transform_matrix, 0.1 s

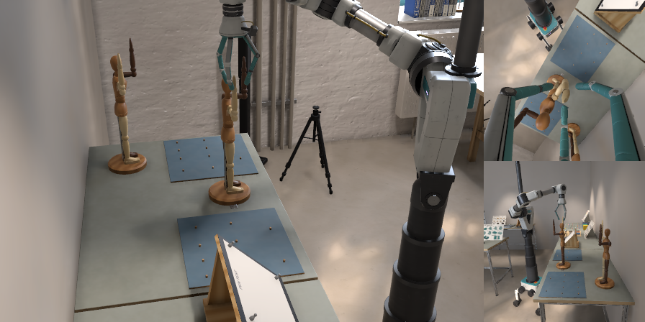R 594 -131 461, -2 2 -100, 91 41 -1, 55, tips 0 -34 199, 29 17 200, -29 17 199. Base. Camera 286 1457 1050, 16 -87 -47, -98 -18 0
matrix: -0.411 0.911 -0.022 0.594 0.911 0.411 0.017 -0.131 0.025 -0.013 -1.000 0.461; gripper: 0.055; thumb: 0.000 -0.034 0.199; index: 0.029 0.017 0.200; middle: -0.029 0.017 0.199
base: 0.000 0.000 0.000

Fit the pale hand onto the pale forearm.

matrix: -0.414 0.910 -0.024 0.581 0.910 0.414 0.017 -0.135 0.026 -0.015 -1.000 0.504; thumb: 0.000 -0.033 0.199; middle: -0.030 0.017 0.199
